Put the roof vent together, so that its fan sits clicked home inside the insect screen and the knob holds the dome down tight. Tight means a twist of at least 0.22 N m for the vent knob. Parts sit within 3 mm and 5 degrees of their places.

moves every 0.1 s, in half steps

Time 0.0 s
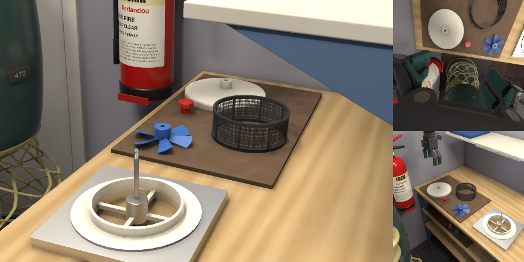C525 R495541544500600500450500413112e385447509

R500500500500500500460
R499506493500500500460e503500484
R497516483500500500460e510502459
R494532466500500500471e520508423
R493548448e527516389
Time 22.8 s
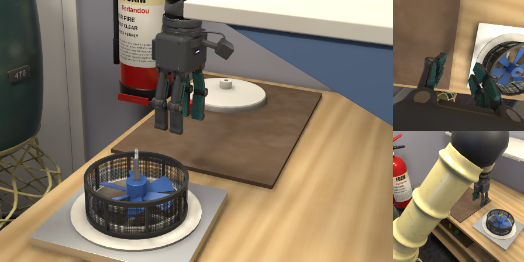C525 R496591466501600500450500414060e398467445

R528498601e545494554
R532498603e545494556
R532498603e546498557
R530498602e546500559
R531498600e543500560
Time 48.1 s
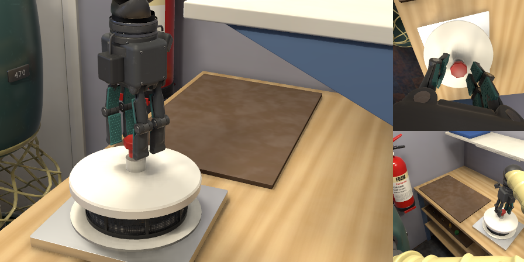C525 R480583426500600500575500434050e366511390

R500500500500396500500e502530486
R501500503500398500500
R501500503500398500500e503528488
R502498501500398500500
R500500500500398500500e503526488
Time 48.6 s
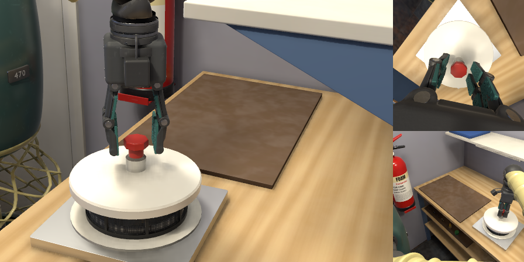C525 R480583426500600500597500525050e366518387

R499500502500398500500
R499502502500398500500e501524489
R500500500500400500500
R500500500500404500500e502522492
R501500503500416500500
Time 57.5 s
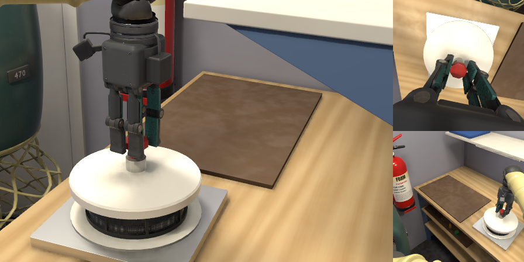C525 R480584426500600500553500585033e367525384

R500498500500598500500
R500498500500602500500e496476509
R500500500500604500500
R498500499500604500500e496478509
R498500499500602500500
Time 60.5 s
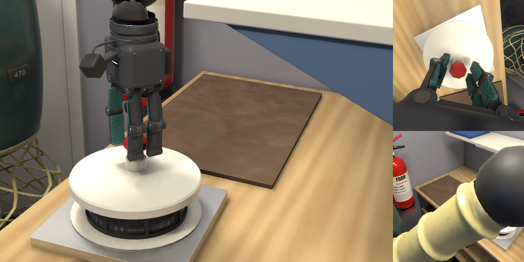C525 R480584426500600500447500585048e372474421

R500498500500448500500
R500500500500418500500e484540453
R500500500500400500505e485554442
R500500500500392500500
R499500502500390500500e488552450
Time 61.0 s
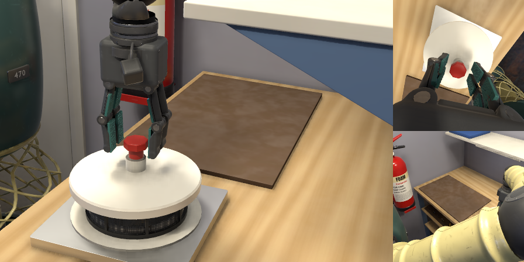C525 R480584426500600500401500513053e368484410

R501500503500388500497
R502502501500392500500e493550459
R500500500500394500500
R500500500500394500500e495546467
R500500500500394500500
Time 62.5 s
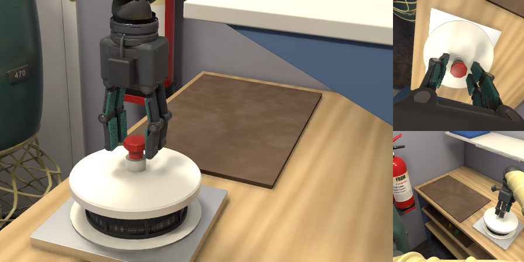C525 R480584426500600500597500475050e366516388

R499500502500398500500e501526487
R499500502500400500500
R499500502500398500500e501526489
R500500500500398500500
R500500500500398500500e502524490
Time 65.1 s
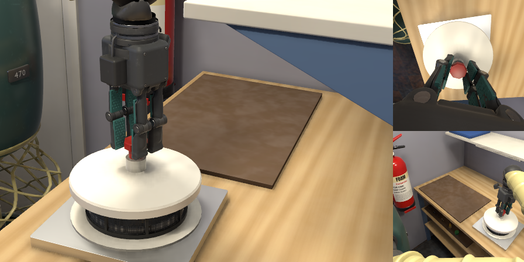C525 R480584426501600500566500425033e366512390

R498500499499604502500e499470517
R498500499499606502500
R496500500499608502500e500466520
R496500500499608502500
R497500501501608503500e502462523
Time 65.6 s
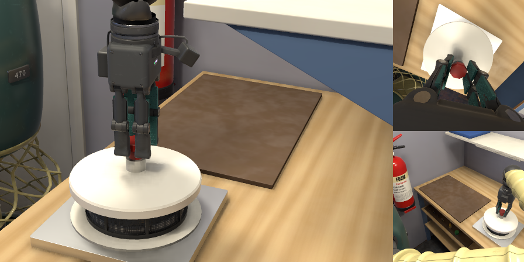C525 R480584426501600500473500404033e366503395

R497500501502608501500
R497500501502608501500e503460528
R497500501500608500500e504462529
R497500503500608500500
R498500504500610500500e506454538
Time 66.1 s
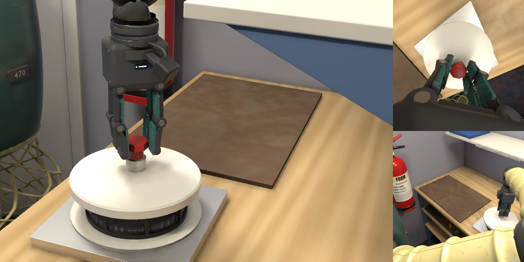C525 R480584425501600500404501474033e367491403

R498500504500610500500
R498500504502614501500e511450547
R499498502502614501500e514448551
R499498502499604502500e516450551
R499498502499586502500
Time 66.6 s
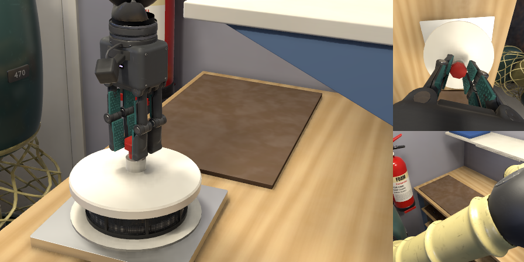C525 R480584426501600500428500570033e370478416

R501498503499558502515
R501498503500526500500
hold
hold
hold
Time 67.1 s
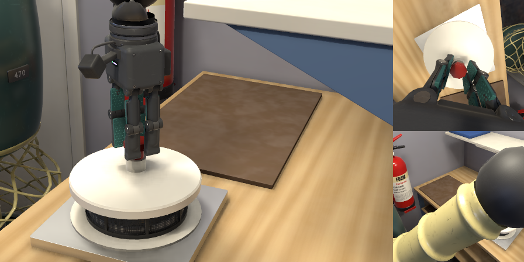C525 R480584426500600500449500586033e372474421

hold
hold
hold
R500500500500482500500e497514483
R500500500500452500500
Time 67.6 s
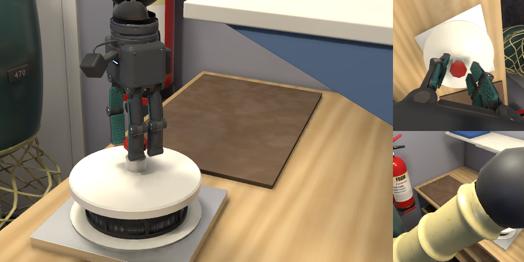C525 R480584426500600500444500583048e371475420

R498502499500424500500e488540455
R499500502500404500500e485550447
R500500500500394500505e487554448
R500500500500392500500e490552451
R500500500500392500500e492552455
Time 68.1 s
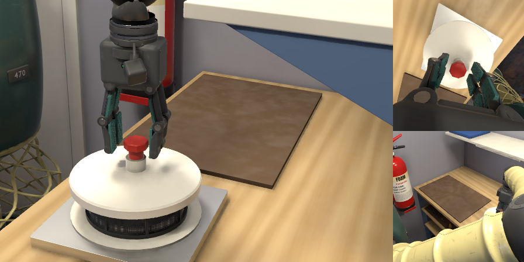C525 R480584426500600500400500508053e368488406

R500500500500392500497
R500500500499390502500e494546464
R499500502499390502500
R500502500500394500500e496542470
R501500503500394500500
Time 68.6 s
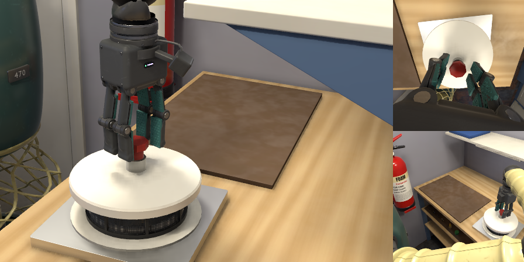C525 R480584426500600500442500418050e366500397

R501500503500396500500e498540475
R501500503500396500500
R500500500500396500500e498536479
R500500500500398500500
R500500500500396500500e499532482
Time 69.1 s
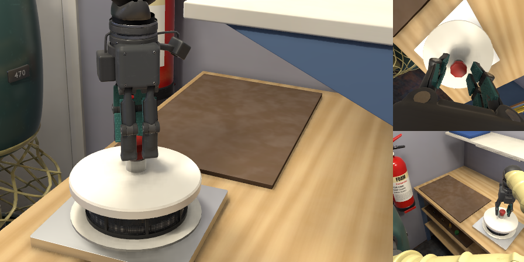C525 R480584426500600500537500407050e366509391

R500498500500396500500
R500500500500396500500e502530486
R501500503500398500500
R499502502500396500500e504530486
R500500500500394500500
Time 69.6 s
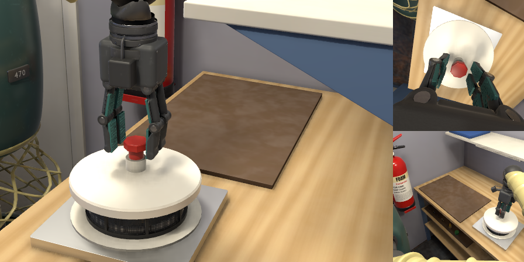C525 R480584426500600500598500480050e366517387

R500502500500398500500e502524490
R502500501500412500500
R502500501500430500460e503518493
R499498502500458500460
R499500502500486500460
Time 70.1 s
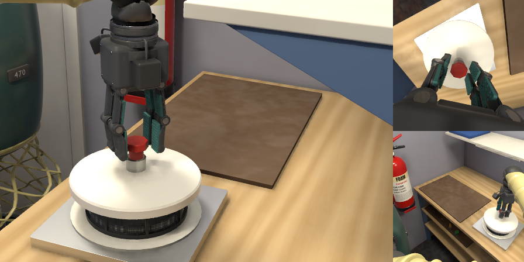C525 R480584426500600500586500551035e367522385

R500500500500498500465
hold
hold
R500498500500534500500
R500498500500566500500e499486506
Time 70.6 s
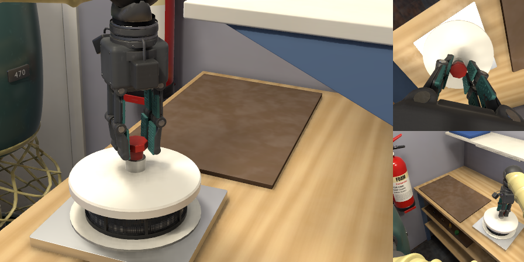C525 R480584426500600500593500536033e367521385

R500498500500586500500
R500500500500598500500e498480510
R499500502499602502500
R499500502499604502500e499476511
R499498502499604502500
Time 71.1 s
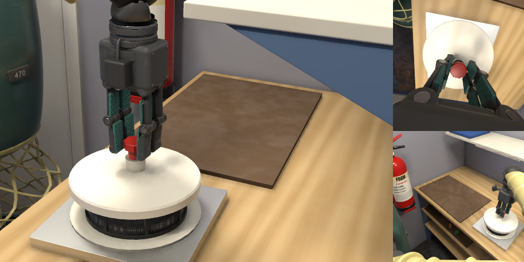C525 R480584426500600500585500447033e366516388

R499498502499602502500e500472513
R499498502499602502500
R500498500500602500500e501470516
R500498500500604500500
R500498500500606500500e502468519
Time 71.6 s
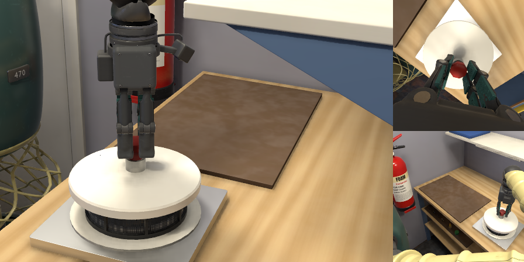C525 R480585426501600500513500401033e366507392

R500498500500608500500
R500498500500608500500e502464523
R500498500502608501500
R500498500502608501500e505462527
R500498500500606500500e505462527
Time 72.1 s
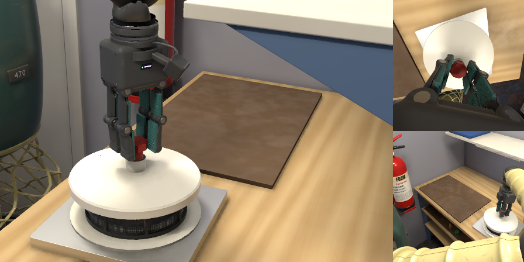C525 R480585426500600500416500446033e367497399

R500498500500608500500
R500498500500598500500e505460533
R500498500500580500500
R500498500500560500500e505474522
R499498502500548500500
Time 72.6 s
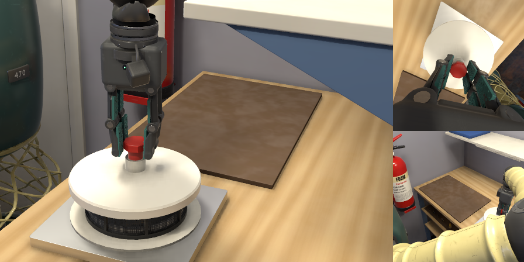C525 R480585426500600500402500518033e368488406

R499498502500534500500
R499498502500518500500
R499498502500508500500
R499498502500506500500
R499498502500506500500
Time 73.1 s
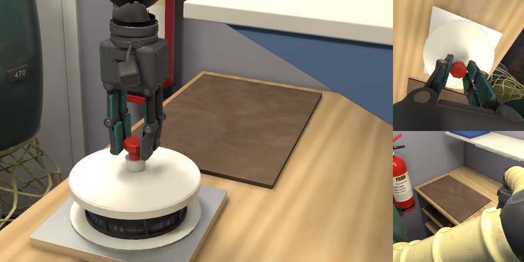C525 R480585426500600500405500530033e368485409

R499498502500506500500e500500500
R499498502500506500500e500502500
hold
hold
R499498502500502500533
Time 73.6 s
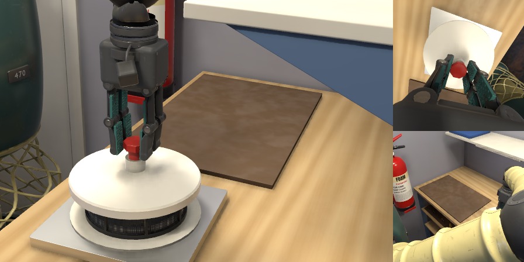C525 R480585426500600500405500532033e368485409

hold
hold
hold
hold
R500490500
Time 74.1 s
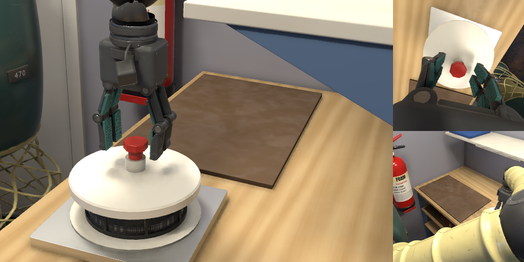C525 R480584426500600500406500533066e368485409

R500476500
R497452505e488488508
R496430514e481480513
R497424525e484476521
R498434539e491474524
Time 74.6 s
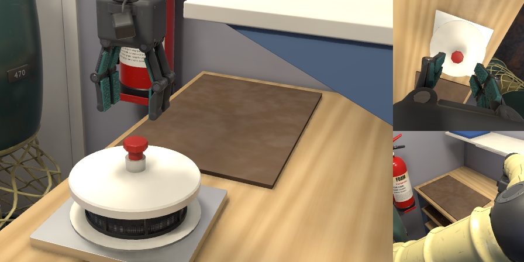C525 R479569430501600500406501533066e364481412

R499454539499500502500e497480521
R500470529
R500486515
hold
R501498503
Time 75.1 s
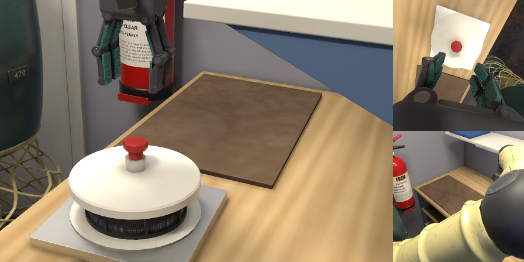C525 R479563435500600500406500533066e364477415

hold
hold
R500500500
hold
hold
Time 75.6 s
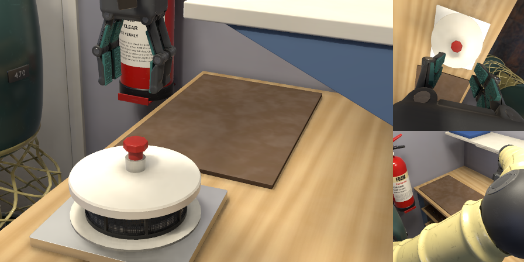C525 R479563435500600500406500533066e364477415

hold
hold
hold
hold
hold
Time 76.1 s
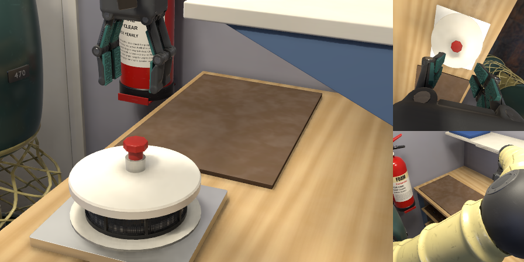C525 R479563435500600500406500533066e364477415

done
